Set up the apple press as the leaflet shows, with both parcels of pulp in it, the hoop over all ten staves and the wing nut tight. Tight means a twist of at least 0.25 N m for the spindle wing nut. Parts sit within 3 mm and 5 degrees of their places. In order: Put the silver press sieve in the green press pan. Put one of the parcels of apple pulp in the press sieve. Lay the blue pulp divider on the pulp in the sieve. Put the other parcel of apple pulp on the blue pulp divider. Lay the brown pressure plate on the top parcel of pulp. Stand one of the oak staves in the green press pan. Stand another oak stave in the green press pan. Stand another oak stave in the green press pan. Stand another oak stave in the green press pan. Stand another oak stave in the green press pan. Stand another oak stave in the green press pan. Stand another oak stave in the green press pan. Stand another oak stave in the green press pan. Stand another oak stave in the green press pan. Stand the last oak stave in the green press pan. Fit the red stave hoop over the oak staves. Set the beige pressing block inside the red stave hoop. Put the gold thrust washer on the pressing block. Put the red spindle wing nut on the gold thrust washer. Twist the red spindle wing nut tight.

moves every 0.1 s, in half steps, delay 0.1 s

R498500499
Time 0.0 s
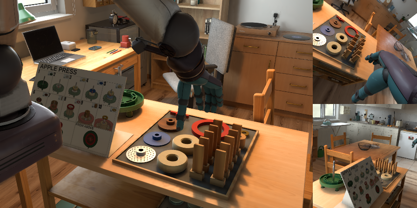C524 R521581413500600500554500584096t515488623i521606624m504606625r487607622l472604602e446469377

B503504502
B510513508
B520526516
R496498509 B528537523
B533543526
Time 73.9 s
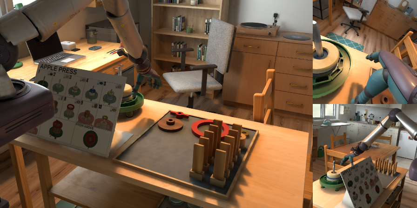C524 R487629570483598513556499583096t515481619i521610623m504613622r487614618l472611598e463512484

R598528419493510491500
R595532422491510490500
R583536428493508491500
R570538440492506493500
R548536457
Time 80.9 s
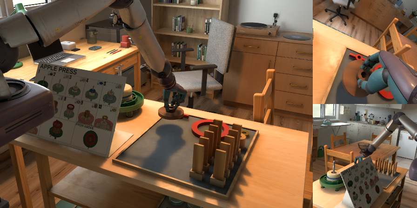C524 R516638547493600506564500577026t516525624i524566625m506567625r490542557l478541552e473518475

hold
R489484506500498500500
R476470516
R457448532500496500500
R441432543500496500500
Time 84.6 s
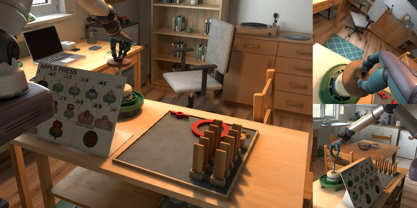C524 R458598592494600504550500587026t516525624i524565625m506567625r490542556l478542551e412496502

R503524497
R503530499
R501540498
R502556496
R502578496
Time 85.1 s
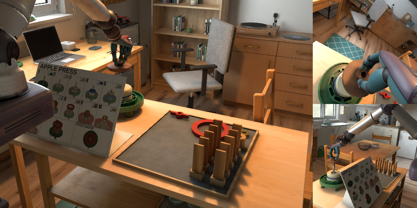C524 R459604592494600504550500587026t516525624i524565625m506567625r490542556l478542551e414499503

R503594497
R502592496
R502576496
R499554497
R499536497
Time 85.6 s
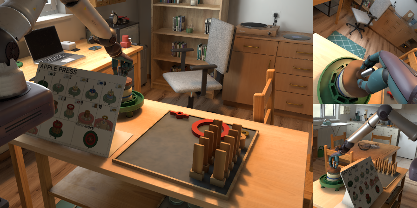C524 R459622592494600504549500587026t516525624i524565625m506567625r490542556l478542551e420508508

R502520496
hold
Rt501525492m500487495r499501500
hold
hold
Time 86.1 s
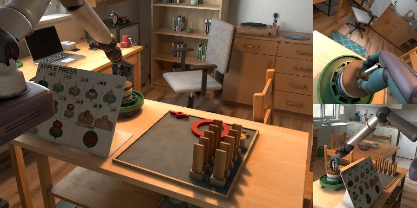C524 R459626592494600504550500587026t515525624i524565625m506567625r490543556l478542551e422511509

Rt501513497i499494499m500493498
R501498498t501500500i500501500m499500500r501499500
Rt500498500i500502500m500502500
Rt500496500i500504500m500504500
Rt500491500i500511500m500510500r500499502l500499501
Rt500490500i500511500m500510500l501497503
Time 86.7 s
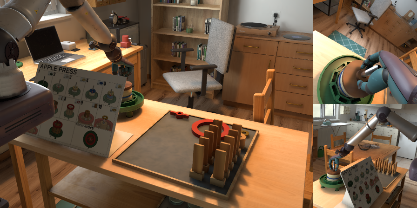C524 R459626592494600504550500587031t515522624i524568625m506569625r491542556l478542551e421511509

Rt500494500m500507500r500499506l500499504
Rt500499500m500502500r500499504l501499506
Rl501499505
Rr499500502
R502488494t500512500i500488500m500488500r499500504l500499502
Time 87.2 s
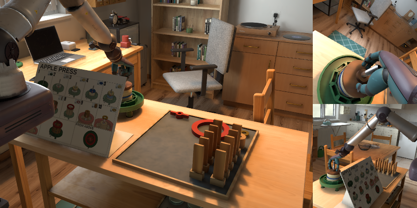C524 R459626592494600504550500587049t515515624i524579625m506579625r491541562l479539558e421512509

R506470492t500512500
R521454476t500501500i500498500m500499500r500500503l500500501
R544448451498498499500t500507498i499497499m500497498r501500500l500501500
R564450427t500503500i500497500m500497500r500500501
R580458410t501508499i500494499m500494499r500500499
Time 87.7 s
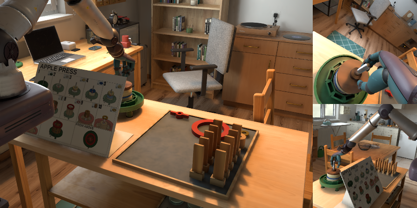C524 R463619587494600503549500587030t515525624i523570625m506570625r490541565l478539559e423506506

R587462404499500497500t501514497i499491498m500492498r500500497l501500498
R588464400t500500501i500499500m501500500r500500501l501500501
R588466400499498497500t500503500i500499500m500498500r500500501l501500500
R587468397t499492502i501504502m500503502r500500502l500500501
R586472395i500502501
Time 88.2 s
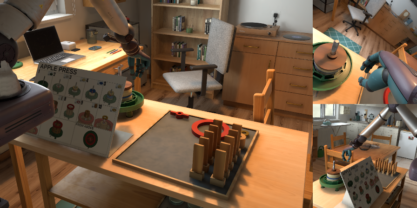C524 R481611568496600503549500587017t515532624i523564625m506564624r490540566l479539559e440496491

R583474391
R580480390498498499500m500501500
R577484387
R571490384e552490405
R568492381499500497500
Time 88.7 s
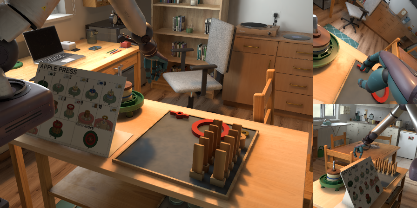C524 R496607548496600502548500588024t515527624i523566626m506566625r490540566l479539559e456491471

R563498379
R561502378
R557506376500498500500
R556510374
R552512372498498499500
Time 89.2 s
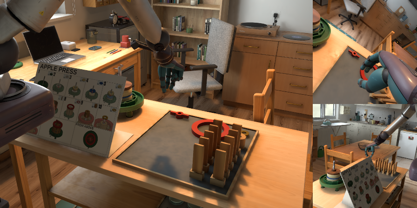C524 R511607521498600501547500588024t515527624i523566626m506566625r490540566l479539559e465490449

R548514373
R545516374
R543520373
R543520373501500498500
R544520371499498497500
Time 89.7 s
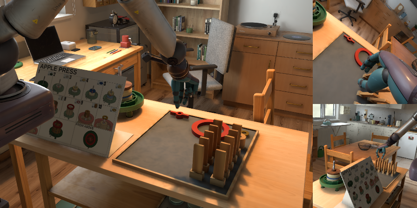C524 R522611495498600501547500588024t515527624i523566626m506566625r490540566l479539559e471494428

R542520370
R542520372e498526419
R539522378e500528426
R537526390e501530435
R529528414499500497500e503532450
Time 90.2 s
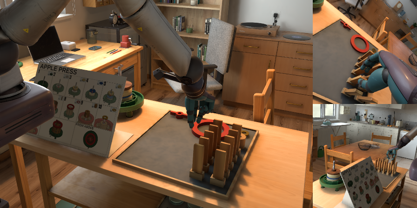C524 R531615469499600500546500589024t515527624i523566626m506566625r490540566l479539559e472500409

R516530446e505528467
R506522474
R500514489
R500504496500500500500
hold
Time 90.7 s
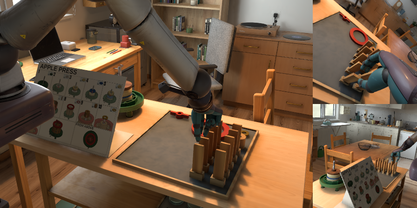C524 R534620460500600500546500589024t515527624i523566626m506566625r490540566l479539559e472505402

hold
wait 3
R495500502
R494500504
hold
hold
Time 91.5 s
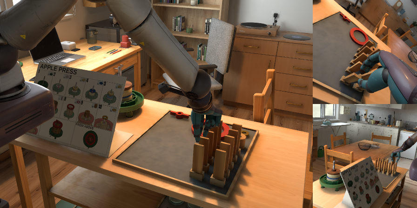C524 R534621460500600500546500589024t515527624i523566626m506566625r490540566l479539559e473505402

hold
R498514499
R501530498
R501544498
R498544499
R496538500
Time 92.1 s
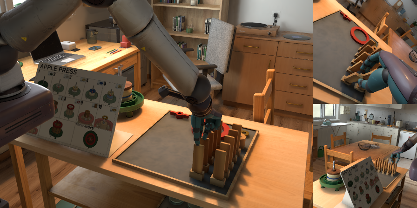C524 R534624460500600500546500589024t515527624i523566626m506566625r490540566l479539559e474508401

R496526500
R498516499
hold
hold
hold
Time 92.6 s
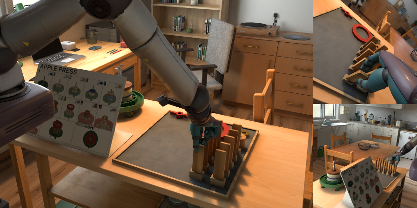C524 R534630460500600500546500589024t515527624i523566626m506566625r490540566l479539559e476513400

Rt500505500i500494500m500495500
hold
Rt500505500i500494500m500495500
Rt500505500i500494500m500495500
Rt500504500i500494500m500495500
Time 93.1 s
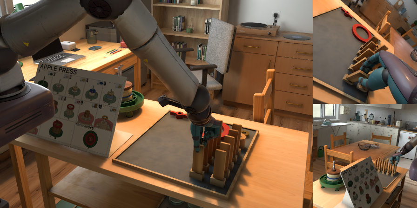C524 R534630460500600500546500589013t515532624i523560626m506561625r490540566l479539559e476513400

Rt500504500i500494500m500495500
Rt500500499i500498499m500495500
Rm500494500
R498496499t500504499i500497499m500499499r500500499
R498480499m500501499l500500499
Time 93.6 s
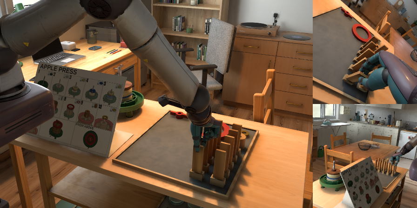C524 R534630460500600500546500589008t515532624i524556626m506555626r490540566l479539559e476513400

R498460499i500496500r500500498
R497436501i499497499
R495420502
R479416509
R460422518
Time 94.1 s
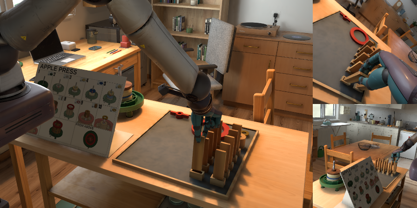C524 R534622460500600500546500589007t514533625i524554626m506557625r490540564l478539558e473506401

R432438535
R409450547
R396460554
R390464557
R391466555
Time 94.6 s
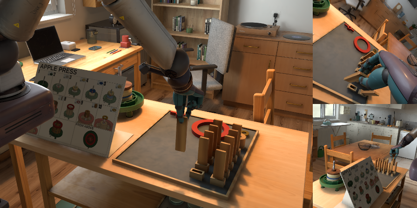C524 R519608468500600500546500589007t514533625i524555626m506557626r490540564l478539558e464493404

R394468552
R410472545
R430480534
R457488521
hold
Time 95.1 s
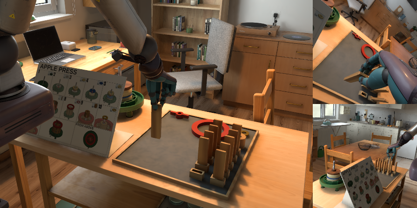C524 R501603477500600500546500589007t514534625i524555626m506557626r490540564l478539558e456484407

hold
hold
R498498499t502504499l501500499
hold
R496494509500498500500
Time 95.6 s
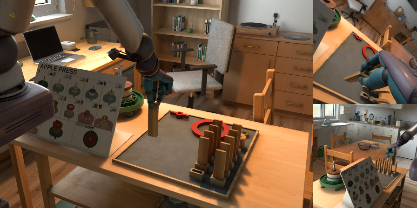C524 R499602478500600500546500589007t514534625i524555626m506557626r490540564l479539558e455483408

R490488529500494500500
R483480558500488500500
R475470587500482500500
R469462608501478498500
R464458619501476498500
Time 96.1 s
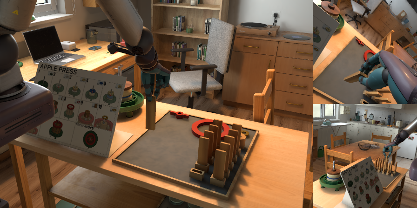C524 R497600486500600500541500591007t515534625i524555626m506557626r490540564l479539557e455481414

R463456623501474498500
R462456625500474500500
R464454626500474500500e482484592
R464454626500474500500
R464454626501472498500
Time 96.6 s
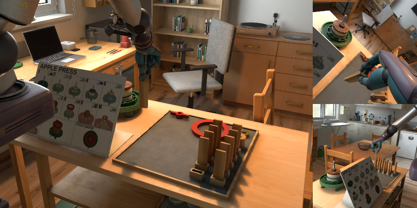C524 R489590514500600500522500598007t515534625i524555626m506557626r490540564l479539557e452477432

R462454625501472498500
R462456625501472498500
R462456625500474500500
R461456622500474500500
R460456624500474500500
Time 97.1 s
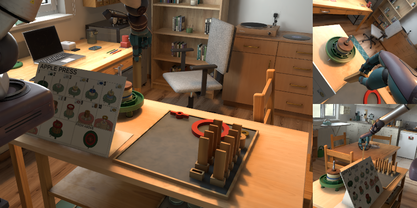C524 R482582538501600500504500600007t515534625i524555626m506557626r490540564l479539557e450477448

R458460623503472499500
R456460623503472499500
R454464622503470499500
R452466623501470498500
R447470623500470500500
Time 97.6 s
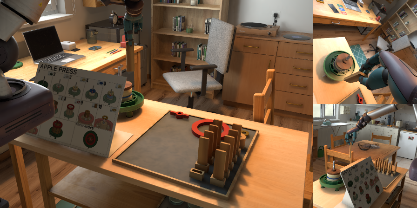C524 R474574564501600500484500599007t515534625i524555626m506557626r490540564l479539557e450482464

R442472621500468500500
R433482615500468500500
R425492610501464498500
R418512600503464499500
R415534593503464499500
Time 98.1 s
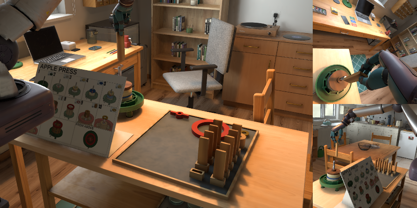C524 R460570591502600500459501591007t515534625i524555626m506557626r490540564l479539557e449495483

R426558576502470501500
R444578553500478500500
R469580528
R485564511503494499500
R495540502
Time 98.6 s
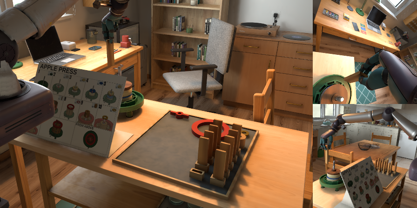C524 R447581604502600500444501583007t515534625i524555626m506557626r490540564l479539557e446511498

hold
R502508496500500500500
hold
hold
hold
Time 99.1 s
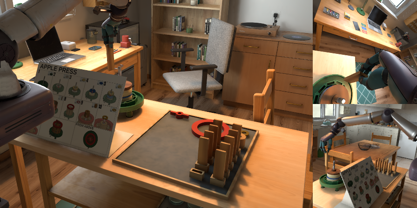C524 R447587605502600501443500582007t515534625i524555626m506557626r490540564l479539557e447513499

hold
hold
R502496496
R502496494
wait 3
R502510496501498503500
R503524497
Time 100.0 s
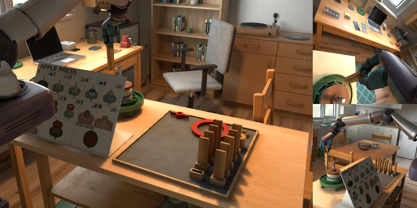C524 R447587604502600501443500582007t515534625i524555626m506557626r490540564l479539557e447513499

R503550497501498503500
R503572499
R502592496
R502600496
R502590496
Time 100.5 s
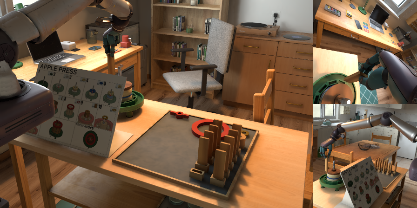C524 R448598605501600501442499582007t515534625i524555626m506557626r490540564l479539557e449519501

R499574497
R499558497
R499548497
R500544496
R501542498
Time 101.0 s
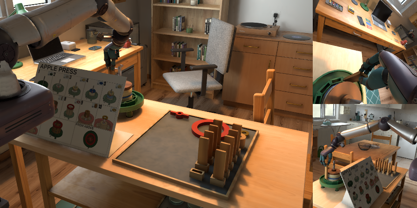C524 R448614604501600501442499582007t515534625i524555626m506557626r490540564l479539557e450528503

R501538498
R499530497
R500518496
hold
hold
